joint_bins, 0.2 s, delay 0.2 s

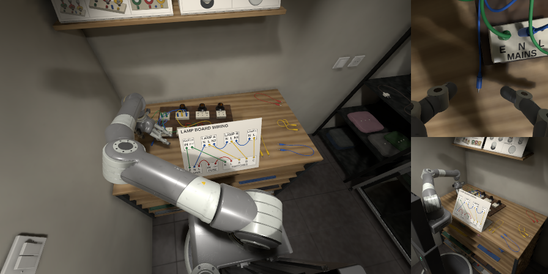R joints -66 78 -62 71 45 82 87, 621 385 64, 0 0 -100, -32 -95 0, 69, tips 0 -48 174, 30 123 158, 0 44 174, -30 125 157. Torso joints 838. Base. Head -9 55. Camera 11 145 876, 56 -9 -82, -16 -99 0

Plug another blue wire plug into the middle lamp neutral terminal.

129 135 128 125 135 125 129 61 128 130 127 128 128 128 128 122 128 128 128 128 128 128 128 128 128 128
